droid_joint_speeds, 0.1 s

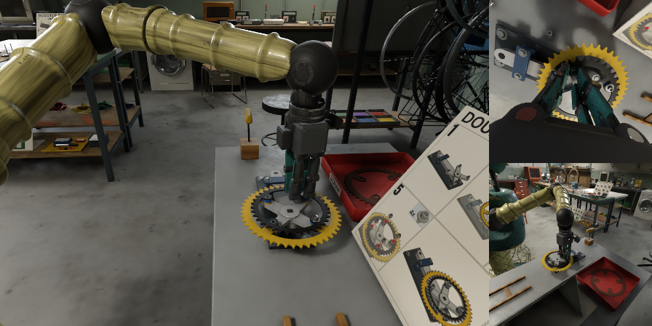R joints 113 -23 -82 114 70 -83 137, 581 -526 966, 0 -1 -100, -71 -71 0, 17. Torso joints 508. Base. Camera 75 -714 1312, 74 47 -48, 53 -85 0

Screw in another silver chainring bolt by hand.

[0.21, 0.07, 0.21, -0.02, -0.18, 0.20, -1.85, 0.79, -0.005, 0.000, 0.000, 0.00]
